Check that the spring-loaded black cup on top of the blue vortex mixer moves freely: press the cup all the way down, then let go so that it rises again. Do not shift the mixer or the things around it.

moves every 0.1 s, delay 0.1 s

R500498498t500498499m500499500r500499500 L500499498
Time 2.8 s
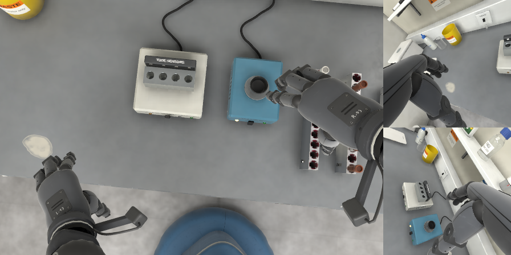C584 R543638269500600500436500577096t517487622i529606624m506607625r482607621e630591216 L452663241500600500564500423096t517513622i529394623m506393625r482393621e428641158

Rt499489495m500485501r501491501
Rt498486493m500482501r502483503
R500499498m500485502r502483502
Rm500483498r502483501
Rm500483498r502483499
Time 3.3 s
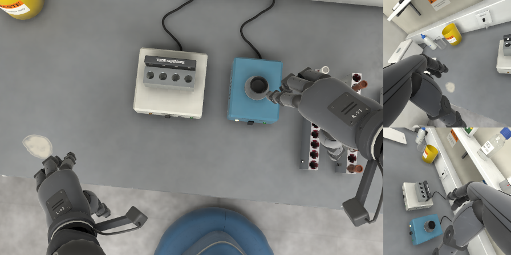C584 R543638269500600500436500577096t515475616i529606624m506590626r483592623e630591216 L452663241500600500564500423096t517513622i529394623m506393625r482393621e428641158

Rt500499500m500483497r501483498
Rm500484495r501483497
Rt500499500m500485494r501484496
Rm500485493r501484495
Rm500486492r501485494
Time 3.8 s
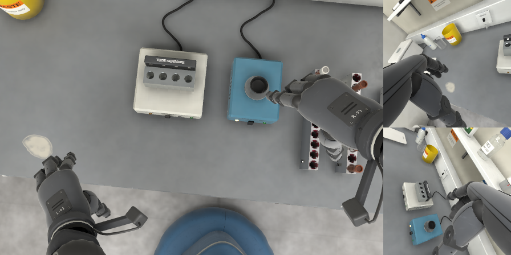C584 R543638269500600500436500577093t515475616i529606624m506562619r486562620e630591216 L452663241500600500564500423096t517513622i529394623m506393625r482393621e428641158

Rm500487492r501486493
Rm500488491r501486492
Rm500489490r501487491
Rm500490489r501488490
Rm500491489r501489489
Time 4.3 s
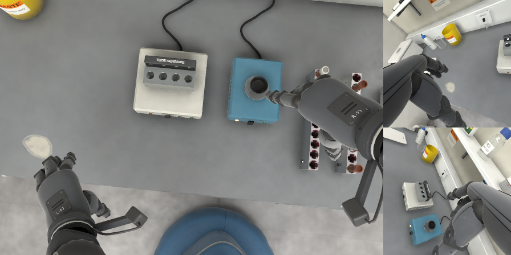C584 R543638269500600500436500577083t515475617i529606624m506543607r488542609e630591216 L452663241500600500564500423096t517513622i529394623m506393625r482393621e428641158

R500497497m500492488r501490489
R500497496m500493488r501491488
Rm500495490r500494490
Rm500498492r500497492
Rm500500494r500499493
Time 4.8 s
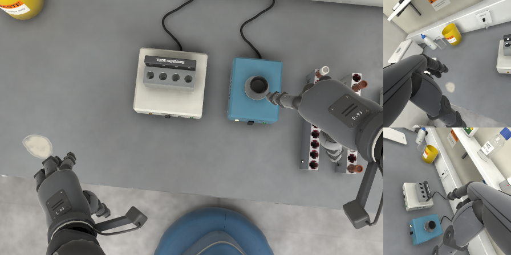C584 R543638268500600500436500577077t515475617i529606624m506530587r489526590e630591216 L452663241500600500564500423096t517513622i529394623m506393625r482393621e428641158

R500500499m500501495r500500494
R501508504499503499500m500501495r500500495
R501519510496506498500m500502495r500501495
R501532515494508497500m500502496r500501495
R502542519493510496500m500502496r500501495
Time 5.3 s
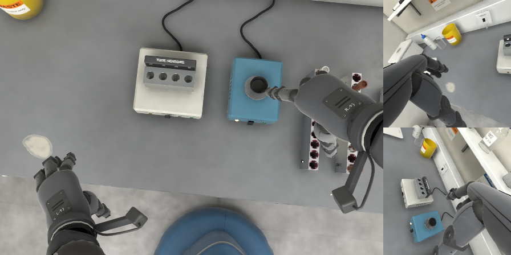C584 R543642271501600497439503579078t515475616i529606623m506532579r489526581e628591219 L452663240500600500564500423096t517513622i529394623m506393625r482393621e428641158

R502547520492512496500m500502496r500501495
R501548518492512496500m500503496r500502495
R502548515493512496500t500498499m500503496r500502496e475501524
R501547513493512496500r500502496
R501544510494511497500r500502496
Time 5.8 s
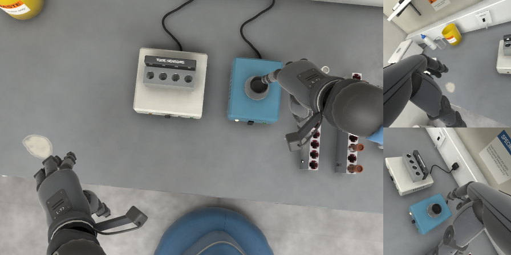C584 R544669281507598480459521589080t515475616i529606623m506536572r488528573e617593232 L452663241500600500564500423096t517513622i529394623m506393625r482393621e428641158

R500539507495510497500r500502496
R500529504496507498500r500503496
R500519501497505499500r500503496 L500498498
R500509499r500503497
Rr500502498
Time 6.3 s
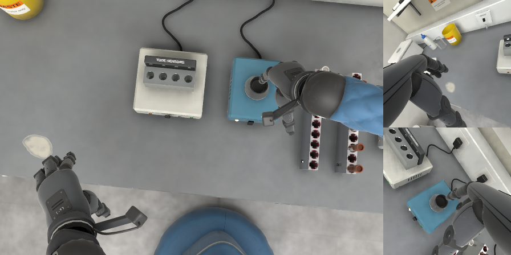C584 R545689285508594468475533591080t515475616i529606623m506537571r488533566e605596241 L452663241500600500564500423096t517513622i529394623m506393625r482393621e428641158

R500498498
Rr500501499
R500499498
R500504498
R501510498
R501515498
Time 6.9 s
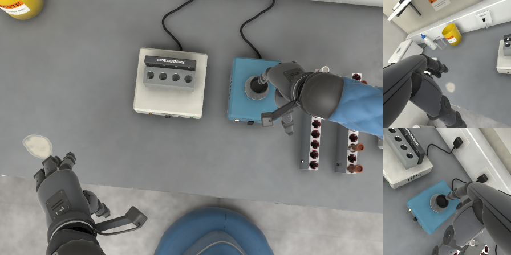C584 R545690285508595469475532591081t515475616i529606623m506537571r487535564e604596241 L452663241500600500564500423096t517513622i529394623m506393625r482393621e428641158

R500518499
R500518499
R500516498
R500512498
R500509498
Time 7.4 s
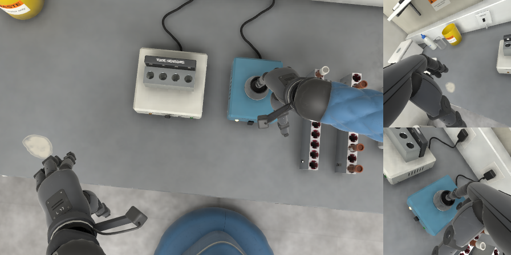C584 R545700285508595469475533591081t515474616i529606623m506537571r487535564e601600244 L452663241500600500564500423096t517513622i529394623m506393625r482393621e428641158

R500507498
R500506498
hold
hold
R501504497498500499500
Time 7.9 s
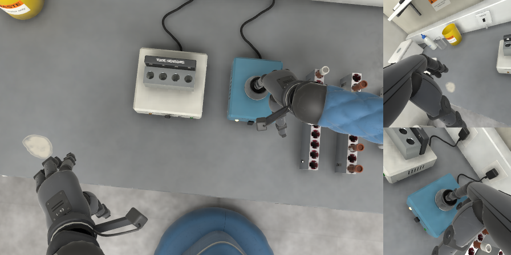C584 R545703285508595470475531592081t515474616i529605624m506537571r487535564e600601245 L452663240500600500564500423096t517513622i529394623m506393625r482393621e428641158

R501503497
hold
Rt501512506i500495501m500502515r500500515
R501497497t502515506i500499500m500533548r499525550
R501490497t502511505i500502500m500568551r495565556
R501478496m500558533r495565537
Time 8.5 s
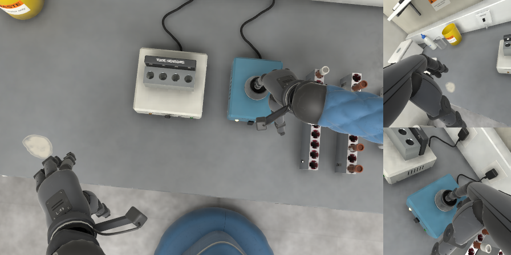C584 R545703286507595470475531592073t516483620i529603624m506540592r488535585e600601245 L452663241500600500564500423096t517513622i529394623m506393625r482393621e428641158

R501467496i500502499m500534506
R501459493m500515499r498519497
R503457489r499510498
R504459484e516486484
R505464480
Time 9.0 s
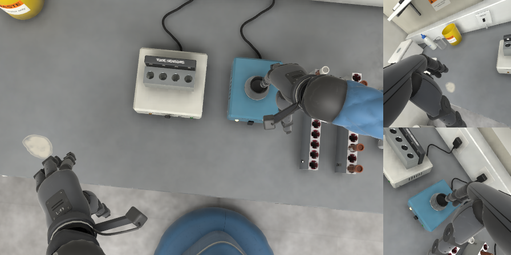C584 R545686283508595469475532592096t517487622i529602625m506605625r482605621e608595239 L452663241500600500564500423096t517513622i529394623m506393625r482393621e428641158

R504472481
R503481484
R502490490
hold
hold
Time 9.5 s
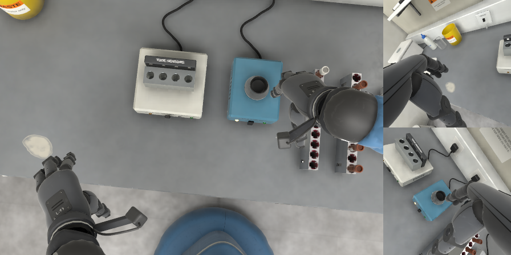C584 R547673276508595469475532591096t517487622i529602625m506607625r482607621e615591232 L452663241500600500564500423096t517513622i529394623m506393625r482393621e428641158

hold
hold
hold
hold
hold
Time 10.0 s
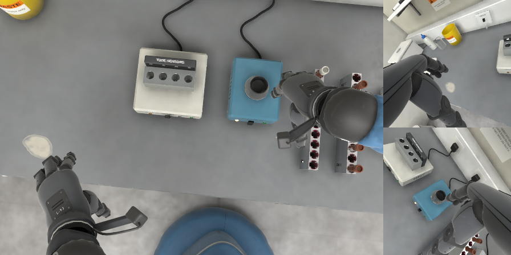C584 R547673276508594468475533591096t517487622i529602625m506607625r482607621e614591232 L452663241500600500564500423096t517513622i529394623m506393625r482393621e428641158

hold
hold
hold
hold
hold
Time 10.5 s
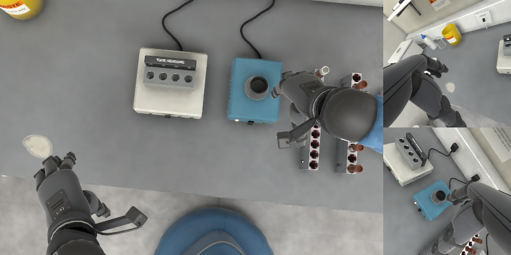C584 R547673276508594468475533591096t517487622i529602625m506607625r482607621e614591232 L452663241500600500564500423096t517513622i529394623m506393625r482393621e428641158

done
